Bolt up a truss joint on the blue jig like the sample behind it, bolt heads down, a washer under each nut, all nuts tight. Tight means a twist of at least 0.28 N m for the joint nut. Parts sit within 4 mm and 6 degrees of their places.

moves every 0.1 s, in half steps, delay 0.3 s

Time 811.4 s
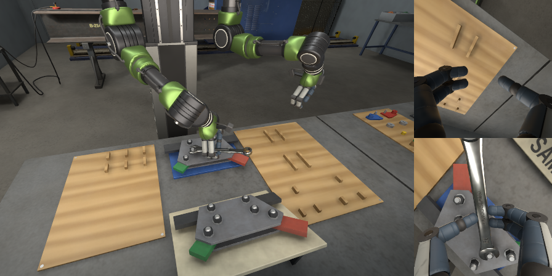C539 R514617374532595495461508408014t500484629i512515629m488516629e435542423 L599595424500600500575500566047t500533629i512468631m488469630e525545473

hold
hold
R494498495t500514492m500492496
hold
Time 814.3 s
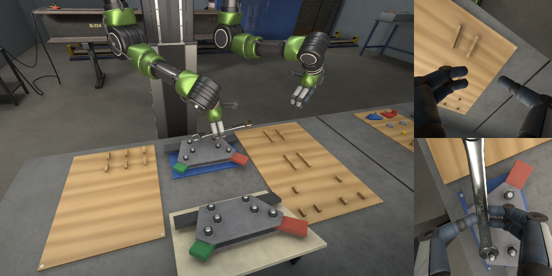C539 R518613397531595509504508400014t500484629i512515629m488516629e436543428 L599595424500600500575500566047t500533629i512468631m488469630e525545473

hold
R493500500497498500500
R487500498496498502500
R482502497
R481502496498498503500
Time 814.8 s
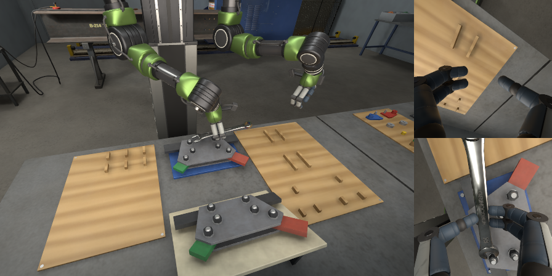C539 R518615398531595509505508400014t500484629i512515629m488516629e436543428 L599595424500600500575500566047t500533629i512468631m488469630e525545473

R481504496
R482504494
R484504496
R484504496
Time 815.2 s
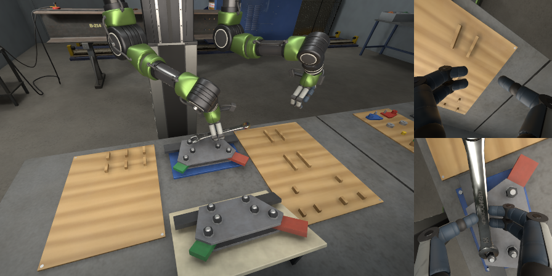C539 R516615397530595508505507400014t500484629i512516629m488516629e435543428 L599595424500600500575500566047t500533629i512468631m488469630e525545473

R485502497
R485502497
R490500497
hold
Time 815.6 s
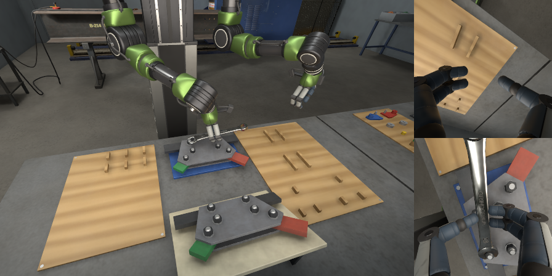C539 R514616396529595508506507400014t500484629i512516629m488516629e434543429 L599595424500600500575500566047t500533629i512468631m488469630e525545473

hold
hold
R499498492500510500500
R497498483500520500500
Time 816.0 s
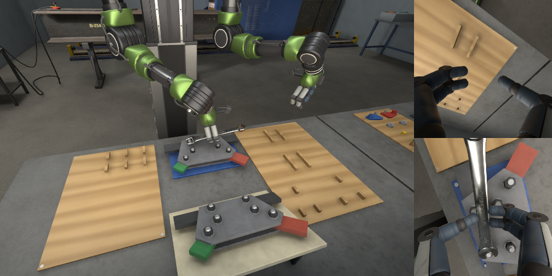C539 R512617396529595508506507400014t500484629i512516629m488516629e434543429 L599595424500600500575500566047t500533629i512468631m488469630e525545473

R496498478500530500500
R496498475498532499500
R495498472498534499500
R494498471500534500500
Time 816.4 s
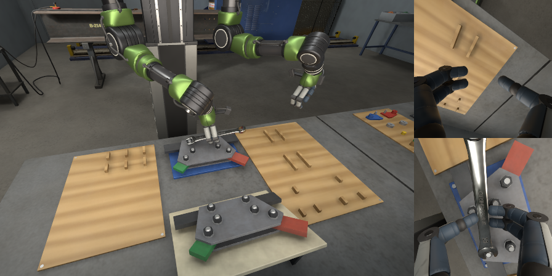C539 R512617394529595507500507400014t500484629i512516629m488516629e433544429 L599595424500600500575500566047t500533629i512468631m488469630e525545473

R494498478500526500500
hold
hold
hold
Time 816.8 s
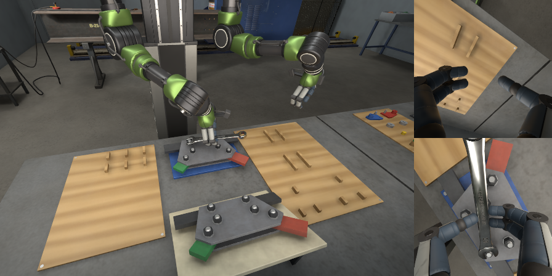C539 R512617390530595501482507402014t500484629i512516629m488516629e431544430 L599595424500600500575500566047t500533629i512468631m488469630e525545473

hold
hold
R494498488500514500500
R492498480500524500500
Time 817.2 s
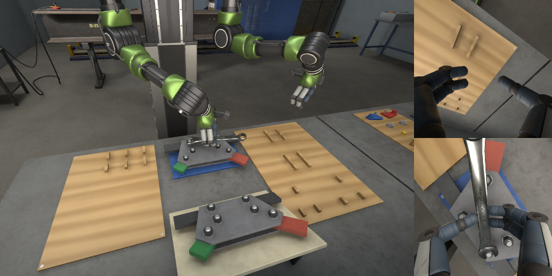C539 R512617389530595500477507403014t500484629i512516629m488516629e430544431 L599595424500600500575500566047t500533629i512468631m488469630e525545473

R492498480500524500500
hold
hold
hold
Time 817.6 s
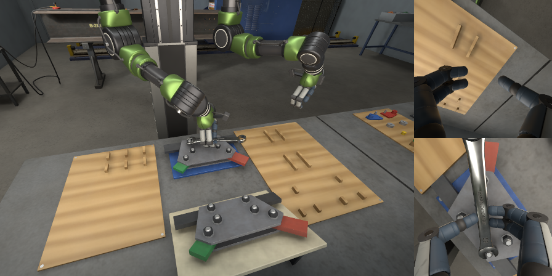C539 R512617388530595498470507405014t500484629i512515629m488516629e430544431 L599595424500600500575500566047t500533629i512468631m488469630e525545473

hold
hold
R493498493498506499500
R492498487498512499500
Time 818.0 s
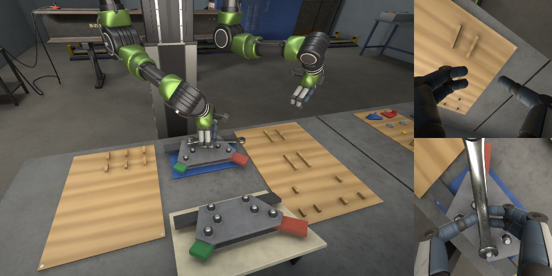C539 R511617387530595496466507406014t500484629i512515629m488516629e429544431 L599595424500600500575500566047t500533629i512468631m488469630e525545473

hold
R494498491500508500500
hold
hold
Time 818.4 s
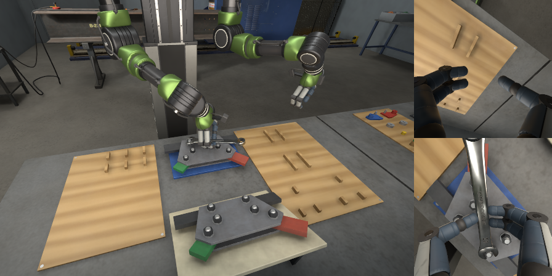C539 R511617386530595495463506407014t500484629i512515629m488516629e429544432 L599595424500600500575500566047t500533629i512468631m488469630e525545473

hold
R499498504500492500500
R503498512500484500500
R508496513
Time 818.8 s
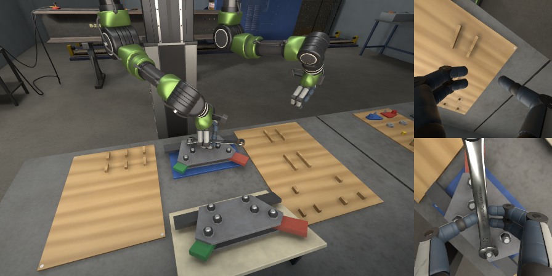C539 R511617385529595494461507408014t500484629i512515629m488516629e428545432 L599595424500600500575500566047t500533629i512468631m488469630e525545473

R513494509501490498500
R516492504
R519488501
R520484502
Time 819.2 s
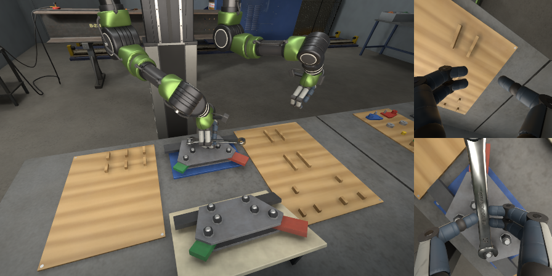C539 R512616386530595496467507406014t500484629i512516629m488516629e429544431 L599595423500600500575500566047t500533629i512468631m488469630e525545473

R520480502
R517474507500494500500
R517470514500488500500
R522474531500478500500
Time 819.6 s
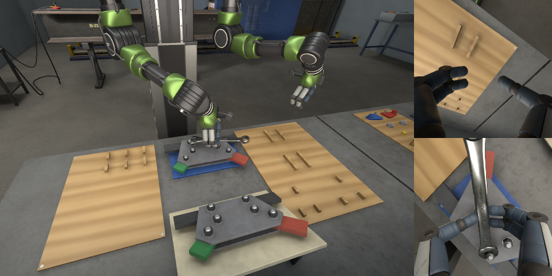C539 R515615387530595497467507406014t500484629i512516629m488516629e431544430 L599595424500600500575500566047t500533629i512468631m488469630e525545473

R532482545500466500500
R539490555500458500500
R543496560500454500500
R544496562500454500500
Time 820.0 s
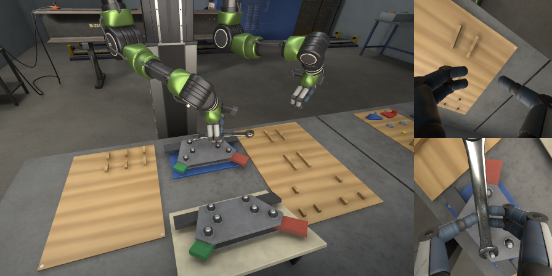C539 R518611389530595499475507404014t500485628i512516629m488516630e433544429 L599595424500600500575500566047t500533629i512468631m488469630e525545473

R543498563500452500500
R543496563501452498500
R543496563501452498500
R543496563500452500500
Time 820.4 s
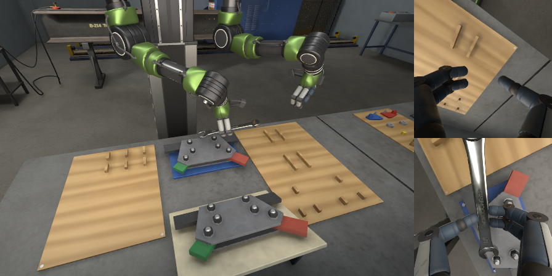C539 R525610399530595506499507400014t500485628i512516629m488516630e438542427 L599595424500600500575500566047t500533629i512468631m488469630e525545473

R543496563500454500500i500491496
R541500559500456500500
R537508551500462500500
R524518535500474500500
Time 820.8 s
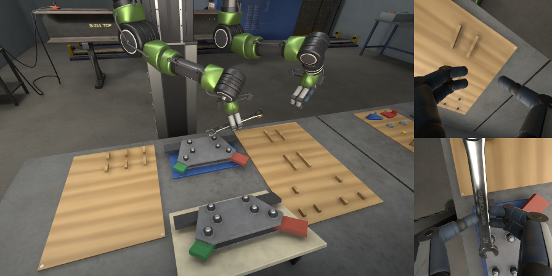C539 R533610409527595514525507403014t500485628i512516629m488516630e447540426 L599595424500600500575500566047t500533629i512468631m488469630e525545473

R512524518
R501520508500494500500
hold
hold
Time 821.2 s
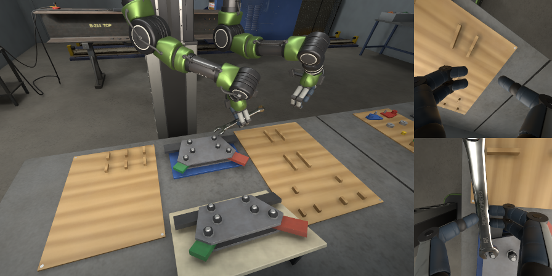C539 R538612416524595518543507410014t500485628i512516630m488516630e456536424 L599595424500600500575500566047t500533629i512468631m488469630e525545473

hold
hold
R493498500500496500500
R487500498498494499500
